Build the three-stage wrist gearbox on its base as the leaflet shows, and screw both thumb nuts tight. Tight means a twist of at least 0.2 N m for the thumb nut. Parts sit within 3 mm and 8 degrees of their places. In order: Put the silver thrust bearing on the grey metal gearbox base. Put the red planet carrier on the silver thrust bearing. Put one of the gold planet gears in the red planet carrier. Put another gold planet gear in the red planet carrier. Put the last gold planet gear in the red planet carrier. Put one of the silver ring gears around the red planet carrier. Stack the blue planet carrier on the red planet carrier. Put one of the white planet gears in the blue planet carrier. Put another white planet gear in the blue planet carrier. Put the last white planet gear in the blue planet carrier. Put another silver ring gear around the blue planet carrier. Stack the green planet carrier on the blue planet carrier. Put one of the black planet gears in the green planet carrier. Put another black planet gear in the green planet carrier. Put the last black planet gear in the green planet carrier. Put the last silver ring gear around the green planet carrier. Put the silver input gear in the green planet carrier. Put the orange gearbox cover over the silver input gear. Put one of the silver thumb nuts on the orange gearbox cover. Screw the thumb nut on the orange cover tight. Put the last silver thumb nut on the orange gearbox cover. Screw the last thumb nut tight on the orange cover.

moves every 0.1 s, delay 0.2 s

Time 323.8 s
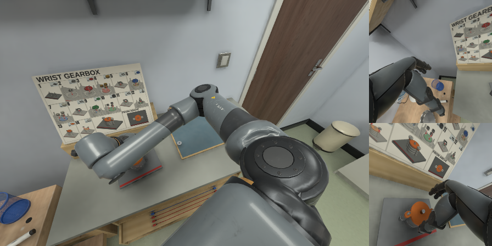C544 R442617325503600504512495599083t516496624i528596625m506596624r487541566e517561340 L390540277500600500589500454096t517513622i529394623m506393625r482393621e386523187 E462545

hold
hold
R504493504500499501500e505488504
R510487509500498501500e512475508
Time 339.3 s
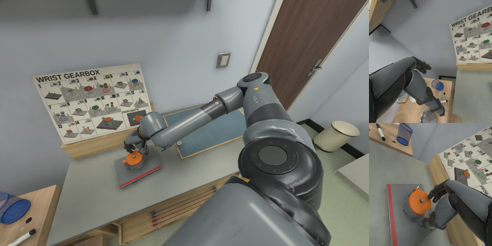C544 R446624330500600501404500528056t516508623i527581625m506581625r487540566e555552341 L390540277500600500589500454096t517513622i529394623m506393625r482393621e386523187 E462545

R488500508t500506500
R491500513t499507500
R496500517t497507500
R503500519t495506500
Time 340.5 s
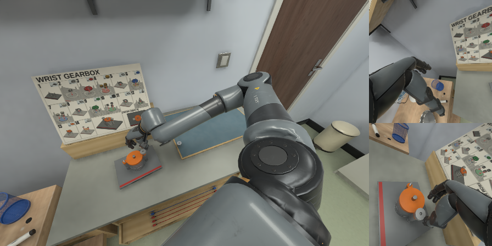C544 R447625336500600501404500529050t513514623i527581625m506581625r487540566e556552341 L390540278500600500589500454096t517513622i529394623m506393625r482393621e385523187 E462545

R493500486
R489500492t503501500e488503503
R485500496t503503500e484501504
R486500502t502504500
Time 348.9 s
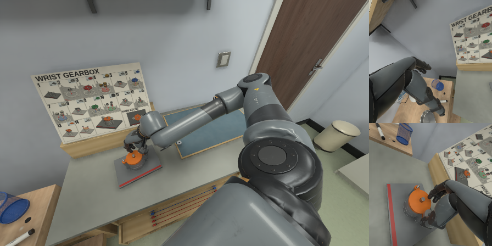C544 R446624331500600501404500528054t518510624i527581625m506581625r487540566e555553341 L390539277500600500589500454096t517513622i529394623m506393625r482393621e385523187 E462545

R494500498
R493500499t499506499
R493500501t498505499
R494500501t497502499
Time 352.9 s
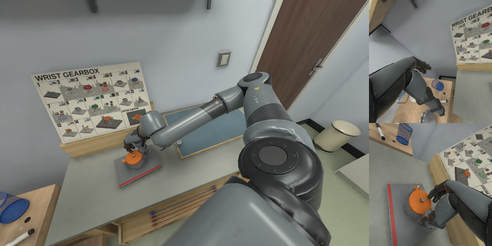C544 R446623331501600501404500529054t517510624i527581625m506581625r487540566e555552341 L390538277500600500589500454096t517513622i529394623m506393625r482393621e385522187 E462545

R493500499t500508499
R493500500
R493500501
R494500503t498503499
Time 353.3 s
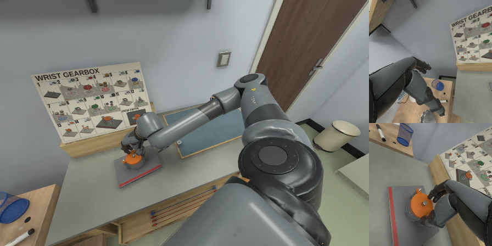C544 R444623329500600501404500529051t519513624i527581625m506581625r487540566e553553342 L390538277500600500589500454096t517513622i529394623m506393625r482393621e385522187 E462545

R495500504t498500500
R496500504t497498500
R497500505t497497500
R497500506t497497500
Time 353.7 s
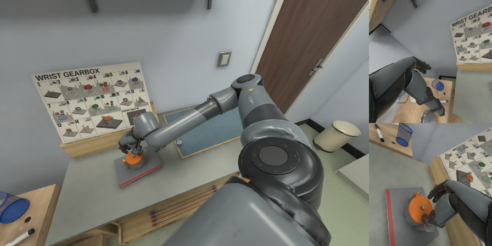C544 R442623330500600501404500529046t519518623i527581625m506581625r487540566e551554342 L390538277500600500589500454096t517513622i529394623m506393625r482393621e386522187 E462545

R498500507t496497500e497494501
R499500508t496496500e499496500
R501500509t495496500e500497500
R502500508t495495500e501497500
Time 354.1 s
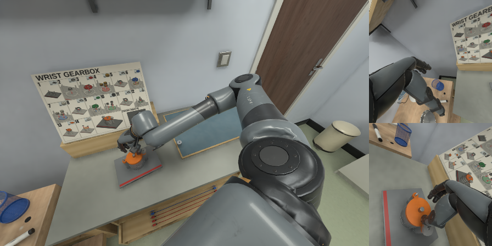C544 R440623331500600501404500529048t519516623i527581625m506581625r487540566e549553343 L390538278500600500589500454096t517513622i529394623m506393625r482393621e386522187 E462545

R503501508t494494500
R504501509t494493500
R506502508t494492500
R506502507t495490500
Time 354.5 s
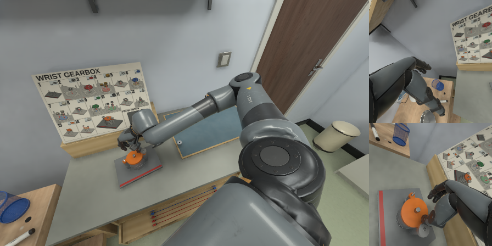C544 R440623334500600501404500529047t518517623i527581625m506581625r487540566e550552343 L390539278500600500589500454096t517513622i529394623m506393625r482393621e386522187 E462545

R507502506t496489500
R508502504t498489500
R508501502t499489500
R507501501t501490500
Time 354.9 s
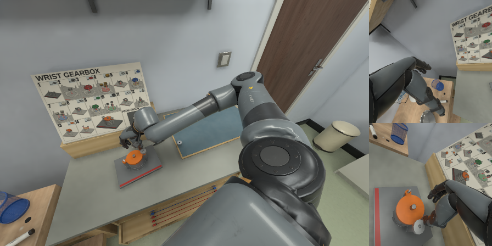C544 R441623337500600501404500529048t514516623i527581625m506581625r487540566e551552342 L390539277500600500589500454096t517513622i529394623m506393625r482393621e386522187 E462545

R507501500t503492500
R507501499t504496500
R506500499t504500500
R505500499t503502500
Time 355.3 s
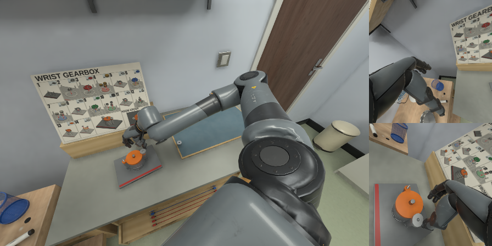C545 R443623338500600501404500529058t513506623i527581625m506581625r487540566e553551342 L390539277500600500589500454096t517513622i529394623m506393625r482393621e386522187 E462545

R504500497t503504500
R504500496t502504500
R504500496t502504501
R503499494t503504501
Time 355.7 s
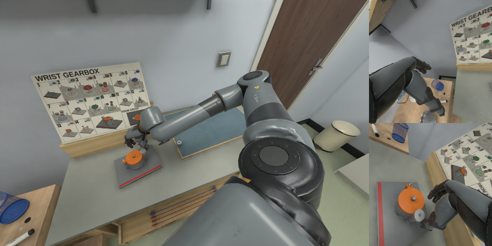C545 R446624337500600501404500528057t516507623i527581625m506581625r487540566e555551341 L390539277500600500589500454096t517513622i529394623m506393625r482393621e386522187 E462545

R502499493
R501500494t503503500
R500500496
Rt503504500
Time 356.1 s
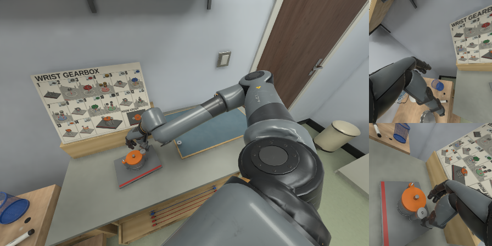C545 R447623335500600501404500528054t516510624i527581625m506581625r487540566e556551341 L390539277500600500589500454096t517513622i529394623m506393625r482393621e385522187 E462545

hold
Rt504504500
R501499499
R505499501
R506500502
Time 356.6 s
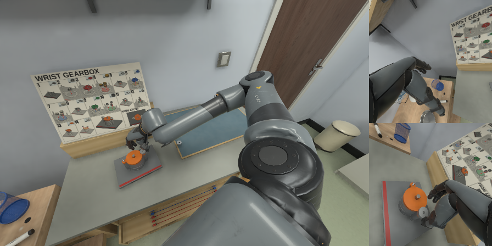C545 R447624335501600501404500528053t516511624i527581625m506581625r487540566e557551341 L390539277500600500589500454096t517513622i529394623m506393625r482393621e385522187 E462545

R505500502t502502499
R503500496t499500500
R501500487t497498500
R500500487
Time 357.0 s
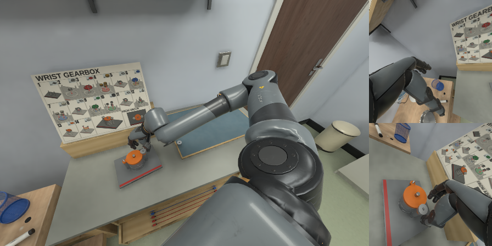C544 R450624336500600501404500528049t520515624i527581625m506581625r487540566e559550340 L390539277500600500589500454096t517513622i529394623m506393625r482393621e386522187 E462545

hold
hold
hold
R504500498t500503500i500497500m500497500
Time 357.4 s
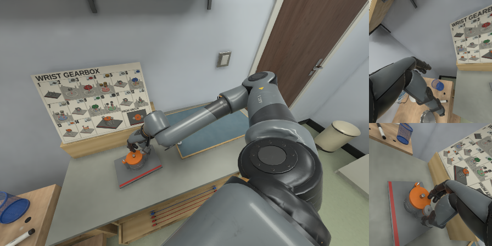C544 R450624332500600501404500529051t517513624i527581625m506581625r487540566e559551340 L390539277500600500589500454096t517513622i529394623m506393625r482393621e386522187 E462545

R507499496t500505500i500495500m500495500
Rm500495500
Rt500505500i500495500m500495500
R500501500t500504500i499495500m500495500
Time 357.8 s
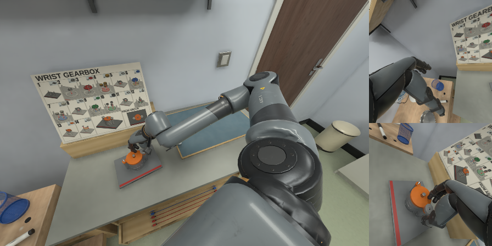C545 R452624331500600501404500529047t517515624i526578625m506578625r487540566e560551340 L390539277500600500589500454096t517513622i529394623m506393625r482393621e386522187 E462545

Rt500504500i499495500m500495500
Rt500504500i499494500m500495500
R501500500500502500500t500504500i499494500m500495500
R500500500500512500500t500504500i499494500m500495500
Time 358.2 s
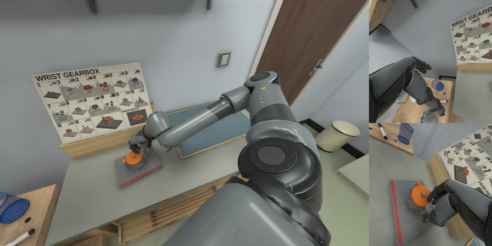C544 R452624330500600501404500529036t517520624i526573625m506572625r487540566e561551340 L390539277500600500589500454096t517513622i529394623m506393625r482393621e386522187 E462545

R500500500500523501500t500504500i499494500m500495500
R499500500500528501500t500505500i499494500m500495500e488512503
R499500500500529500500t500505500i500499500m500495500
R500500500500528500500t500505500m500495500
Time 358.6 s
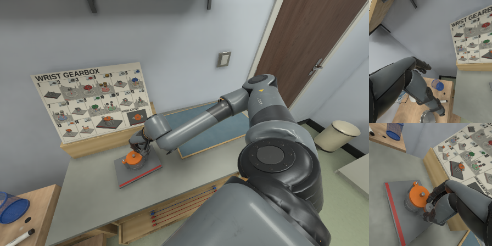C544 R452624330500600501411500545025t517525624i525566625m506566625r487540566e560554340 L390539277500600500589500454096t517513622i529394623m506393625r482393621e385522187 E462545

R500500500500528500500t500506499i500495499m500497499
R500500500500528500500t502518495i499488497m500491496r500500498
R500500500500528499500t503529488i499483494m500485492r500500497
R500500500500529499500t504533486i499482493m500483491e472513501
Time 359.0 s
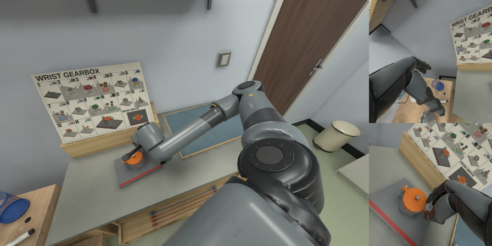C544 R452624331499600500438499579020t517527624i525564625m506564626r487540566e552560341 L390539277500600500589500454096t517513622i529394623m506393625r482393621e386522187 E462545

R500500500501529500500t504533486i498481493m500482492r500500497
R500500500501528500500r500500497
R500500500500528499500i499483494e475512498
R501500500500528499500r500500497e472499500
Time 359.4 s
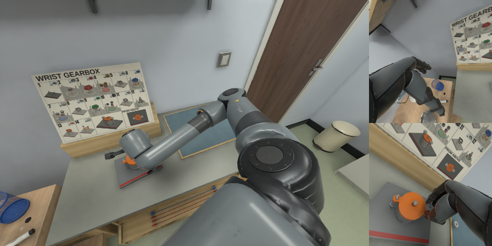C544 R452624331499600501478499597016t516529623i525561624m506563624r487540563e541566341 L390539278500600500589500454096t517513622i529394623m506393625r482393621e386522187 E462545

R501500500500528500500e473487502
R500500500500528500500e472483501
R501500500500527499500t506533486r500501498e476481501
R501500500500516500500
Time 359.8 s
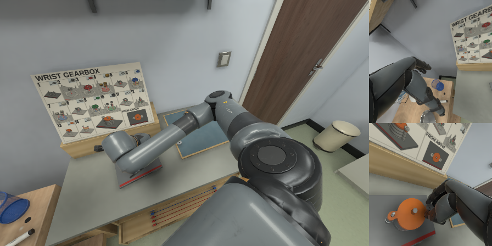C545 R451624331499600501520499598016t516529623i525561625m506563625r487540560e529566341 L390539277500600500589500454096t517513622i529394623m506393625r482393621e386522187 E462545

R501500500500505500500
R501500500499501500500m500482491r500501498
hold
hold
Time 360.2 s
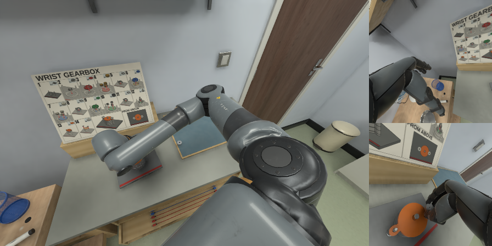C544 R452624331500600502545499590016t516529623i525561625m506563625r487541558e523562341 L390539277500600500589500454096t517513622i529394623m506393625r482393621e386522187 E462545

Rt504525491i499487495m500487494
Rt501509498i500495499m500495499
Rt500499500i500501500m500501500r500500501
Rt500499500i500501500
Rt500499500i500502500m500502500
Rt500499500i500502500m500502500
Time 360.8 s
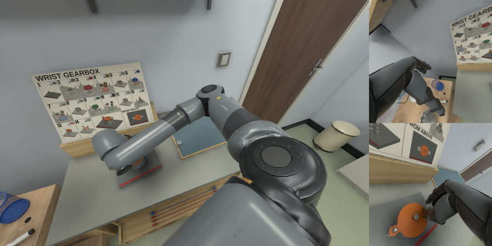C544 R451624331500600501545499589018t516527624i525562625m506563625r486542556e523562341 L390539277500600500589500454096t517513622i529394623m506393625r482393621e386522187 E462545

Rt500495500i501507500m500506500r500499501
Rt500491499i501511499m500509499r500499505
Ri501508499m500507499r500499505
Rt501493500m500503500r500499506
Rt501500500r500499505
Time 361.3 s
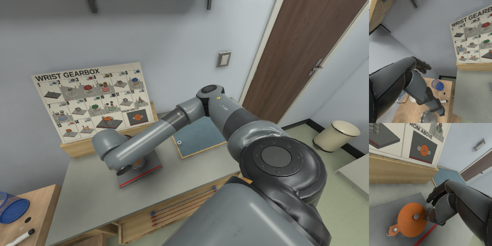C544 R451624331500600501545499589030t516523624i526569625m506570625r487541559e523562341 L390539277500600500589500454096t517513622i529394623m506393625r482393621e386522187 E462545

Rt500502500
Rt500504500
Rr500500501
hold
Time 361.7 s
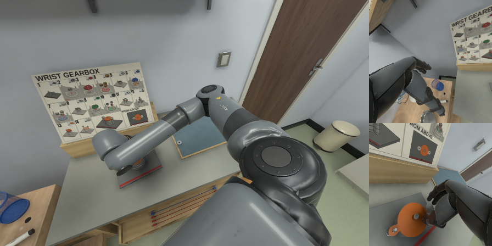C544 R451624331500600501545499589037t517519623i526573624m506573625r487540566e523562341 L390539277500600500589500454096t517513622i529394623m506393625r482393621e386522187 E462545

R500499500t500497501i500503501m500503500e497495500
R500492500e498486502
R500486500500497500500t500497500i500502500e498476503
R500490499500481500500e508467505
R500496499500463500500e520470506
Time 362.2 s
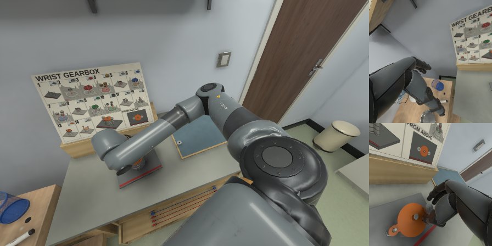C544 R451623331500600501545499589038t517519624i526575625m506574625r487540566e522560341 L390539277500600500589500454096t517513622i529394623m506393625r482393621e386522187 E462545

R501499499500456500500e532480505
R502500499500454500500
R501500499500454500500
R501500499500454500500
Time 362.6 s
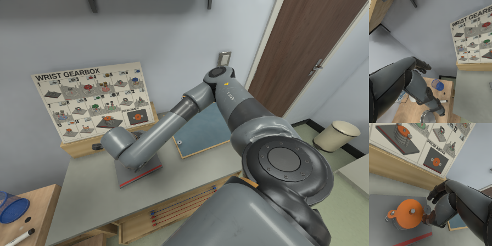C544 R451620331500600501501499600041t517517623i526576624m506576625r487540566e530548344 L390539277500600500589500454096t517513622i529394623m506393625r482393621e386522187 E462545

R500500500499454500500
R501500500499454500500
R502500500500454500500
R501500500500457501500e522483493
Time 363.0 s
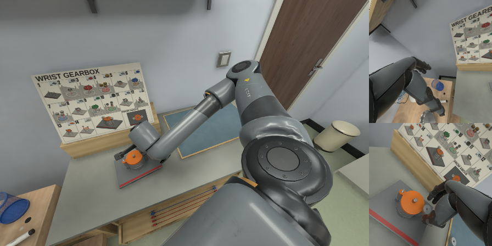C544 R451620331501600501436500577041t517517623i526576624m506576625r487540566e548543343 L390539277500600500589500454096t517513622i529394623m506393625r482393621e386523187 E462545

R500500501499474501500
R499499501499491501500
hold
hold
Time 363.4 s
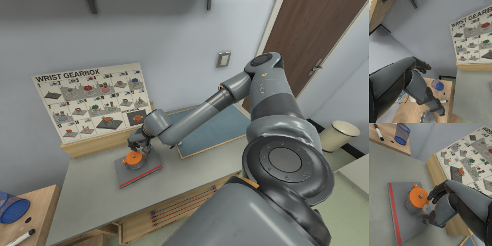C544 R452620330500600501405500530041t517517623i526576624m506576625r487540566e557538340 L390539278500600500589500454096t517513622i529394623m506393625r482393621e385523187 E462545

R501504501t500501500m500499500
R501507501i500499500
R500508500
R499508500
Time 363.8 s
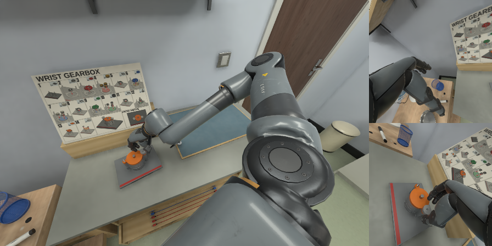C544 R452620331500600501404499529041t517517623i526576624m506576625r487540566e557538340 L390539277500600500589500454096t517513622i529394623m506393625r482393621e386523187 E462545

R500506499
hold
hold
hold
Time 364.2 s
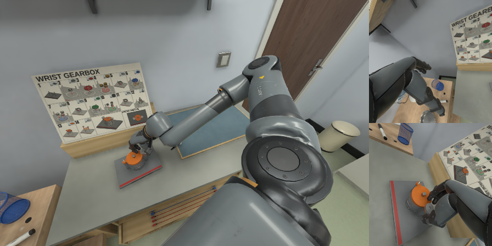C544 R452624331500600500404500529040t517518623i526575624m506575625r487540566e557540341 L390539277500600500589500454096t517513622i529394623m506393625r482393621e386523187 E462545

Rt500505500i500496500m500495500
hold
Ri500496500m500494500
Rt500504500i500496500m500494500
Ri500496500m500494500
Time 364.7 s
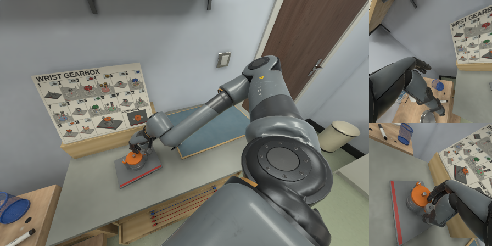C544 R452624330500600501404500529034t517521623i526572624m506571625r487540566e557540341 L390539277500600500589500454096t517513622i529394623m506393625r482393621e386523187 E462545

Rt500504500i500496500m500494500
Rt500504500i500496500m500494500
Rt500504500i500496500m500499499
R500500500t500504500i500496500m500500499
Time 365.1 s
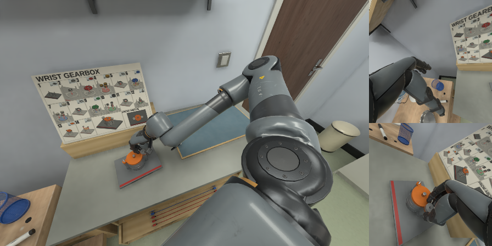C544 R452624330500600501404500529024t517525623i525567624m506565625r487540566e557540341 L390539277500600500589500454096t517513622i529394623m506393625r482393621e386523187 E462545

Rt500499500i500496500
Rt500501500i500501500m500498500
Rt501513496i500495498m500492497r500500499
Rt502526491i499489496m500487495r500500497
Rt503534486i499484494m500484492
Rt503532487i499485495r500500497
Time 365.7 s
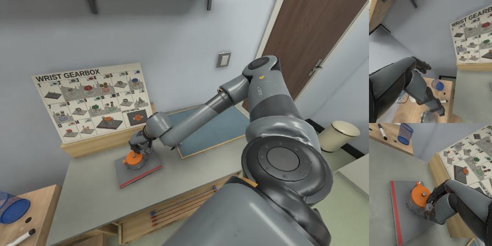C544 R452624331500600500404500529019t517528623i525563624m506564625r487540566e557540341 L390539277500600500589500454096t517513622i529394623m506393625r482393621e386523187 E462545

R500500501m500484493r500500497
R500500501500506500500
R500500501500518500500r500500497
R500500501500526500500
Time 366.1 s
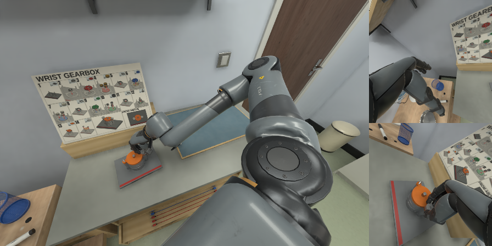C544 R452624331500600500405499530016t517530623i525562624m506563624r487540562e557541341 L390539277500600500589500454096t517513622i529394623m506393625r482393621e386523187 E462545

R500500501500529500500m500483492r500501497
R500500501501529500500e482509505
R500500501501528500500
R500500501500528499500r500501498
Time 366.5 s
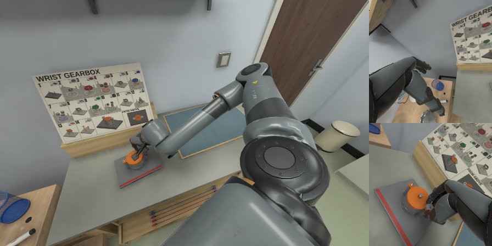C544 R452624331500600500420499559016t516530623i525562624m506564625r487540559e554545342 L390539278500600500589500454096t517513622i529394623m506393625r482393621e386523187 E462545

R500500502500529500500
R501500502500529500500e473508503
R501500501500528500500
R501500501500528499500
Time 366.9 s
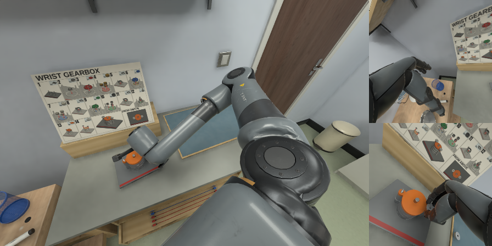C544 R451623331499600501457499590016t516530623i525561624m506564625r487542557e544549344 L390538277500600500589500454096t517513622i529394623m506393625r482393621e386522187 E462545

R501500501500529499500
R501500501500529500500
R501500501500528500500e478509497
R501500501500528500500
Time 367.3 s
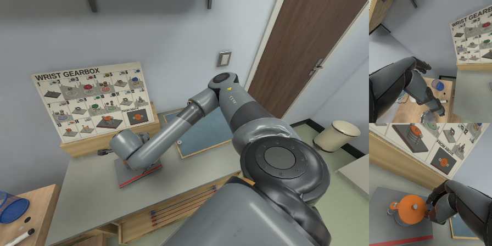C544 R451623331500600501499499600016t516530623i525561624m506564625r487542556e533553343 L390538277500600500589500454096t517513622i529394623m506393625r482393621e386522187 E462545

R502500501500528500500e478502496
R502500500500522499500t506531487r500501500e483494498
R502500500500511499500
hold
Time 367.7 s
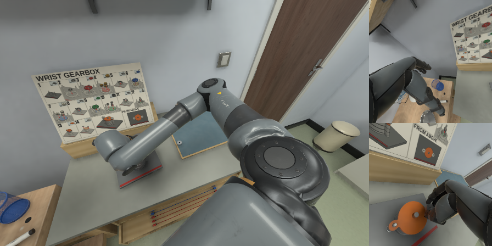C544 R451624331499600501540500592016t515530623i525561624m506564625r487542556e524557342 L390539277500600500589500454096t517513622i529394623m506393625r482393621e386522187 E462545

hold
hold
R501500500500500500500
hold
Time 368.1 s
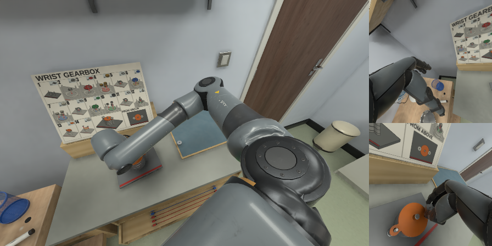C544 R451624331500600501545499589016t516530623i525561624m506564625r486543556e521556341 L390539277500600500589500454096t517513622i529394623m506393625r482393621e386522187 E462545

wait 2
Rt504520494i499492498m500489496
Rt501503499i500499499m500498499
Rt500499500i500501500m500501500
Rt500499500i500502500m500502500
Rt500499500i500502500m500502500
Rt500499500i500502500m500503500
